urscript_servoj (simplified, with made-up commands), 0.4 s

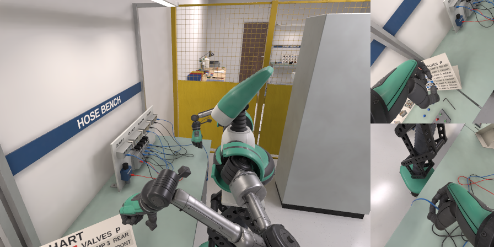R joints 61 106 -80 112 114 -78 -89, 227 -452 110, -18 -26 -95, -8 96 -25, 0, tips 17 40 106, 20 49 107, 7 44 65, -10 41 58, -21 40 52. L joints 113 114 -75 111 -69 91 158, 290 480 381, 0 0 -100, -90 43 0, 10, tips 18 -29 106, 18 -65 107, 6 -43 74, -10 -40 65, -21 -39 59. Torso joints 339. Base. Camera 85 887 886, 18 -90 -40, -98 -19 -1
right: servoj([1.0617, 1.8445, -1.4011, 1.9566, 1.9824, -1.3584, -1.5594])
right: rq_move(255)
right: set_thumb([0.017, 0.040, 0.106])
right: set_index([0.020, 0.049, 0.107])
right: set_middle([0.007, 0.044, 0.065])
right: set_ring([-0.010, 0.041, 0.058])
right: set_little([-0.021, 0.040, 0.052])
left: servoj([1.9715, 1.9839, -1.3088, 1.9428, -1.2055, 1.5796, 2.7559])
left: rq_move(228)
left: set_thumb([0.018, -0.029, 0.106])
left: set_index([0.018, -0.065, 0.107])
left: set_middle([0.006, -0.043, 0.074])
left: set_ring([-0.010, -0.040, 0.065])
left: set_little([-0.021, -0.039, 0.059])
set_torso([0.339])
set_base([0.000, 0.000, 0.0000])

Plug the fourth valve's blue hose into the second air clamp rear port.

right: servoj([1.1175, 1.8983, -1.2094, 2.1783, 1.9602, -1.5124, -1.3177])
right: rq_move(254)
right: set_thumb([0.021, 0.061, 0.092])
right: set_index([0.025, 0.031, 0.092])
right: set_middle([0.007, 0.045, 0.063])
right: set_ring([-0.010, 0.042, 0.056])
right: set_little([-0.021, 0.041, 0.051])
left: set_thumb([0.017, -0.028, 0.106])
left: set_index([0.017, -0.066, 0.107])
set_base([0.000, 0.000, 0.0001])
